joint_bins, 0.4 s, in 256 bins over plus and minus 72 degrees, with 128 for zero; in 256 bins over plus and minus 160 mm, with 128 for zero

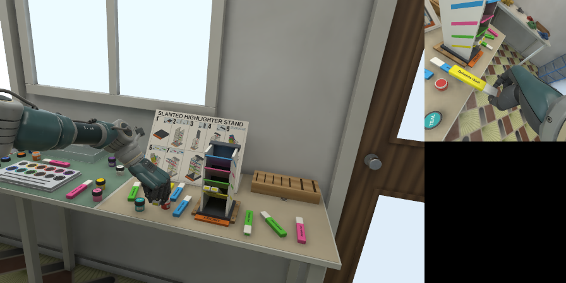R joints 89 124 -110 118 41 -66 100, 227 -606 110, 12 2 -99, 4 -100 -1, 9, tips 15 30 124, 15 64 125, 7 45 63, -10 42 56, -22 41 51. Torso joints 711. Base. Camera -435 -905 542, 93 21 -32, 24 -97 8

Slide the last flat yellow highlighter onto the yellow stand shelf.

127 129 134 95 146 148 98 0 128 128 128 128 128 128 128 128 128 128 128 128 128 128 128 128 128 128 128
